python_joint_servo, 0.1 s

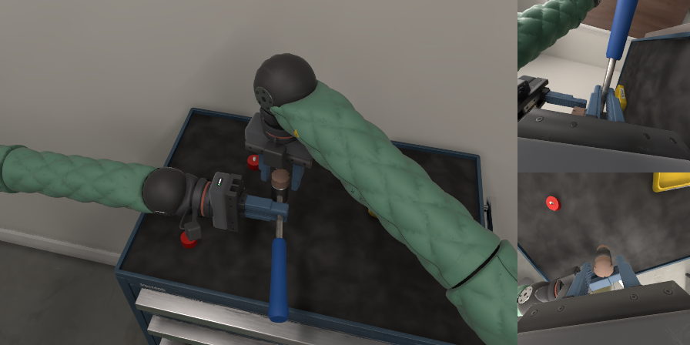R joints 86 52 -72 117 -87 104 -114, 682 -229 165, 1 0 -100, -1 -100 0, 46. L joints 65 27 -79 116 -137 10 -65, 638 -247 127, 15 -99 0, 0 0 -100, 10. Torso joints 682. Camera 177 -386 817, 59 23 -77, 36 -93 0
right.servo_j([1.495, 0.912, -1.257, 2.044, -1.517, 1.814, -1.998])
right.gripper.move(0.046)
left.servo_j([1.128, 0.463, -1.370, 2.030, -2.392, 0.173, -1.129])
left.gripper.move(0.010)
torso.move(0.682)

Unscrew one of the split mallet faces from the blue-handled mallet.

right.servo_j([1.494, 0.910, -1.257, 2.044, -1.516, 1.817, -1.708])
left.servo_j([1.124, 0.463, -1.366, 2.030, -2.389, 0.172, -1.125])
left.gripper.move(0.000)
